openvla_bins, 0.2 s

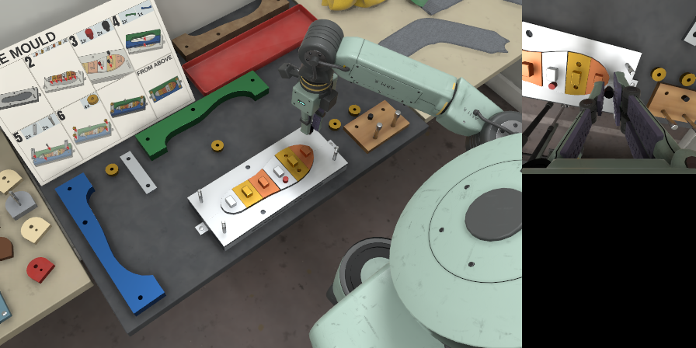R 106 -110 1127, -1 49 87, 64 -67 38, 11. Base. Camera 1038, 2 -50 -87

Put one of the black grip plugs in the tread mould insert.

101 146 129 130 116 105 0 128 128 128
